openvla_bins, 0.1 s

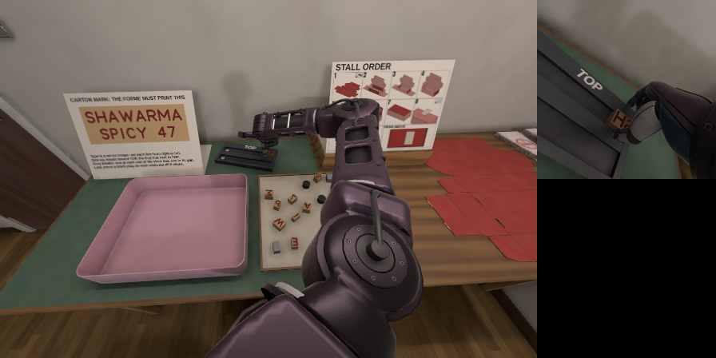R -7 -118 747, 0 66 75, 22 -74 64, 24, tips 13 14 104, 12 65 105, 5 37 57, -8 35 50, -19 34 45. Base. Head -49 49. Camera 524, 0 -66 -75

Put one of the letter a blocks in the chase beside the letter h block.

129 125 123 128 127 127 79 128 128 128 128 128 128 128 128 130 128 128 128 128 128 128 128 128 128 128 128
